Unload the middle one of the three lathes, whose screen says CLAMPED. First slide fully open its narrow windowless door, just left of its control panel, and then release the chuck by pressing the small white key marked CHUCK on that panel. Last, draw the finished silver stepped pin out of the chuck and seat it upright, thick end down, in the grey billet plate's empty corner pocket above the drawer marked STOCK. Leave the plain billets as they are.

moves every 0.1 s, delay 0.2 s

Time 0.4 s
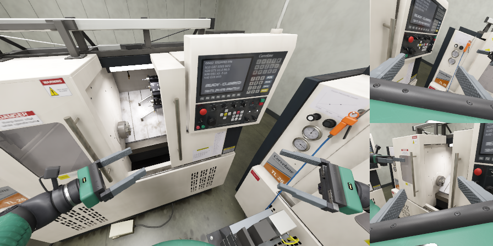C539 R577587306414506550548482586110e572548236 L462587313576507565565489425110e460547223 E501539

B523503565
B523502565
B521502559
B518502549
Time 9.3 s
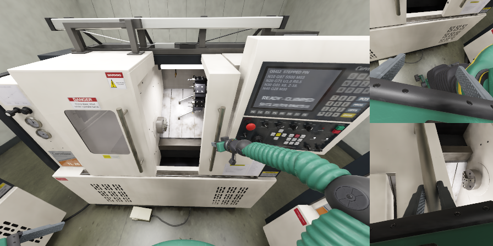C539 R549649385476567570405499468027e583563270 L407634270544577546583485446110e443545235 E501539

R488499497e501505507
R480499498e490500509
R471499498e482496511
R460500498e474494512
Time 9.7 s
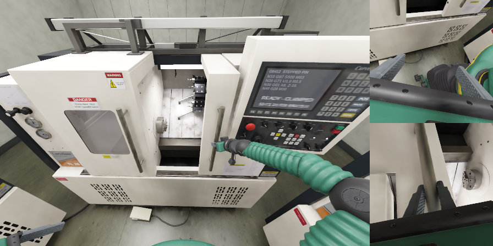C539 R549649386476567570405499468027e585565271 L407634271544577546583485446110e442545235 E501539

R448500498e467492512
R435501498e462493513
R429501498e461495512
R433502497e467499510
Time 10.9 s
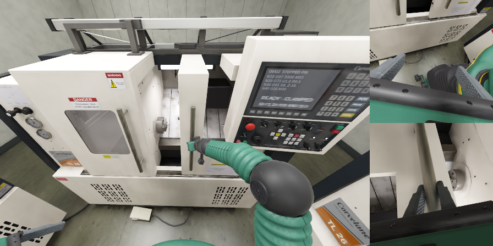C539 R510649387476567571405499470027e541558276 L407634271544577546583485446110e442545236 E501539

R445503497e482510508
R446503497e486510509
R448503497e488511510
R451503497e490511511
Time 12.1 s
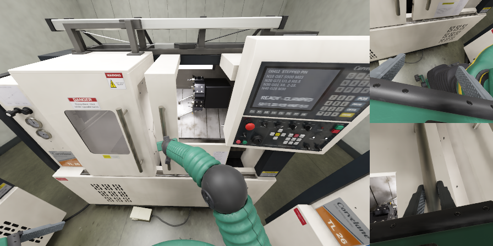C539 R469649388477566572405499470027e519567280 L406634271544577546583485446110e442545236 E501539

R480504496e500507508
R484504496e502506508
Re504505507
hold
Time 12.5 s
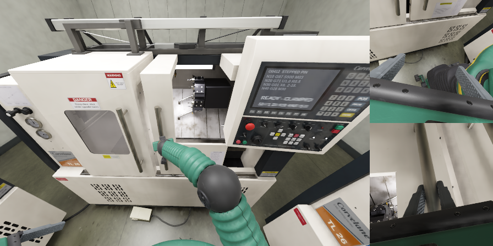C539 R464649388477566572405499470027e517569281 L406634271544577546583485446110e442545236 E501539

hold
hold
R489504496500498497529
hold
hold
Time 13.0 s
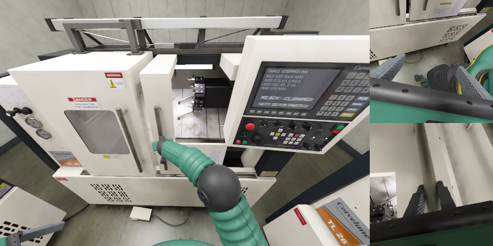C539 R463648388476566571405499469027e517569281 L406634271544577546583485446110e442545236 E501539

hold
hold
hold
hold
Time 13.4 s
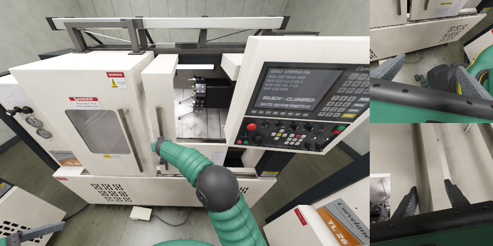C539 R462649387477566571405501468056e519569281 L407634271544577546583485446110e444545235 E501539

hold
hold
hold
hold
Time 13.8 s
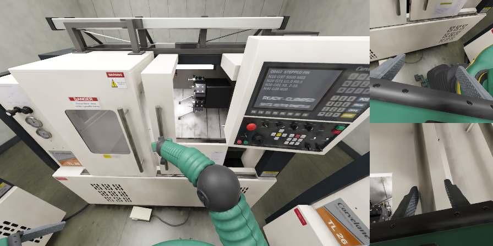C539 R463649387477567571405501468056e519569281 L408634271544577546583485446110e445545235 E501539

hold
hold
hold
R499501498
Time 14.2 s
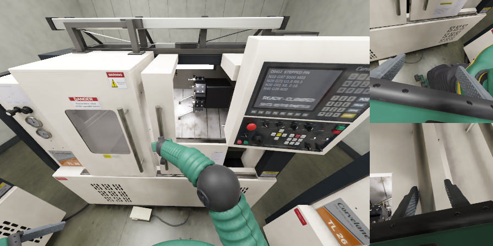C539 R463649387477567571405501468056e520569281 L408634271544577546583485446110e445545235 E501539

hold
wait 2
R502498486500500501500
R506495473500501501460
R514492461500503501460
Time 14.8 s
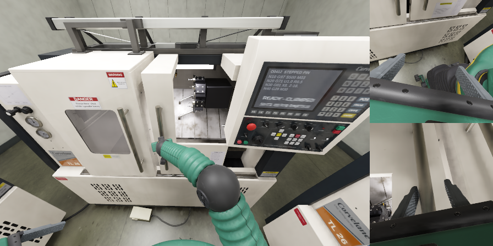C539 R463650387477567571405501468056e519569281 L408634271544577546583485446110e445545235 E501539

R523492455499506501460
R537492462498512500469
R550495476496516499500
R558498488495517498500
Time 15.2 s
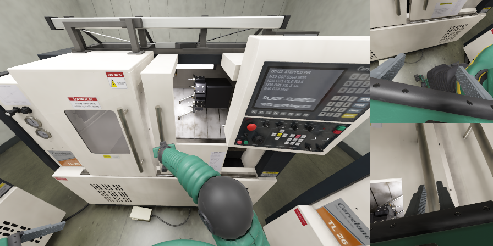C539 R470647374478566571404499472017e519560266 L408634270544577546583485446110e445545234 E501539

R560499494495517498500
R560499496496514498500
R559498494497511499500
R558497493497508499500
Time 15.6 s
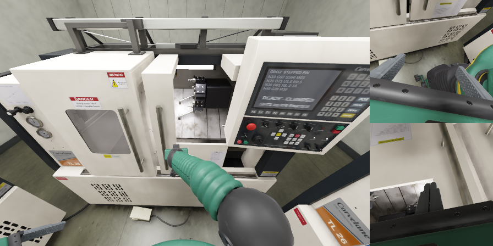C539 R492645369494570571400499494000e526554261 L408634271544577546583485446110e445545236 E501539

R557496493498506499500
R557497494498505500500
R556498495498505500500
R556498496498505499500
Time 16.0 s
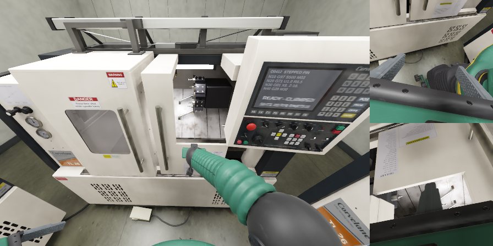C539 R514644367503573569400499505000e535550257 L408634271544577546583485446110e445545235 E501539

R555497496499504499500
R554495496499504500500
R554494496499504500500
R555493496499504499500
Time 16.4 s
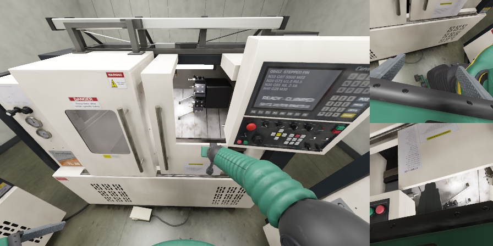C539 R541642366508574566401500512000e543548254 L408634271544577546583485446110e444545235 E501539

R555492496500504499500
R555490497501504499500
R555489498501504499500
R555487499501504499500
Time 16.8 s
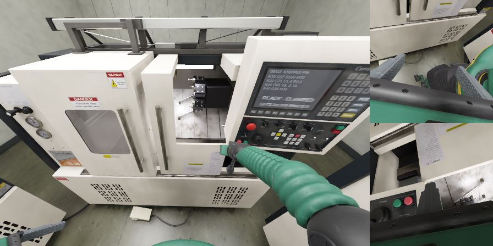C539 R564640365511575565402500517000e551547252 L408634271544577546583485446110e444545235 E501539

R555486499501503499500
R555485498501503499500
R555483498502504499500
R554482499503504499500
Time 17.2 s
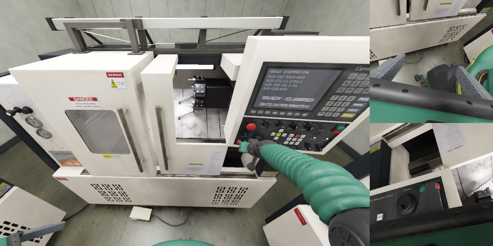C539 R588635365515574565403500522000e558547252 L407634271544577546583485446110e444545235 E501539

R553481499503504499500e528507508
R554481499503504499500
R554481499503504499500
R553481499503503499500
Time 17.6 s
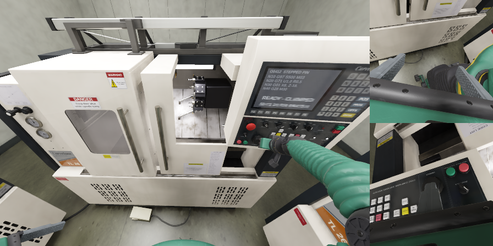C539 R611628366519572567404500527000e565549253 L407634271544577546583485446110e444545236 E501539

R553480499503503499500
R551481499503504499500
R547482499503504499500
R537486498
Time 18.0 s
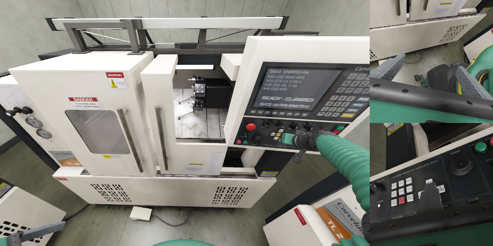C539 R634620366523570568405500532000e575552254 L407634271544577546583485446110e443545236 E501539

R525490498502502499500
R511494499
hold
R497498498
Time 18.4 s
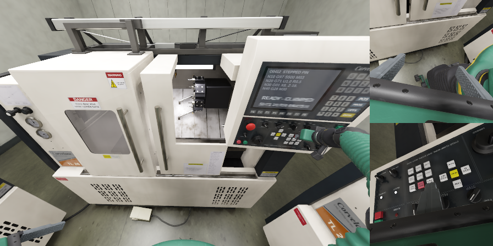C539 R650615367526568569407499535000e582556257 L407634271544577546583485446110e443545236 E501539

hold
hold
hold
hold
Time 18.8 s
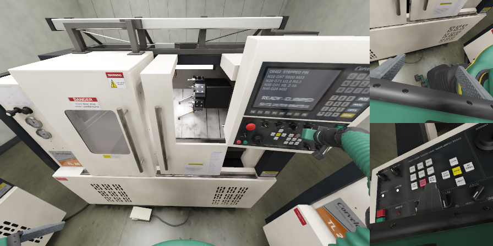C539 R651614367526567569407499536000e583556257 L407634271544577546583485446110e443545236 E501539

hold
R498498498
hold
hold
hold
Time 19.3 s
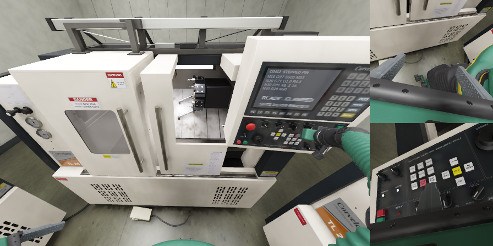C539 R651614367526567569407499536000e582556257 L407634271544577546583485446110e443545236 E501539

R500510499
R502523501
R503532503
R503535504
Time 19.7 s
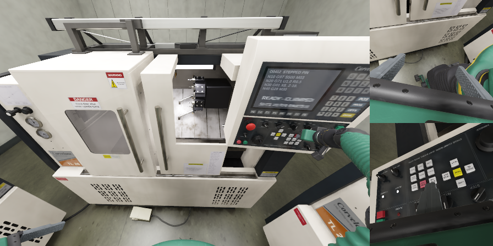C539 R651615367526567569407499536000e583556257 L407634271544577546583485446110e443545236 E501539

R503533506
R503527509
R502517513
R501507515
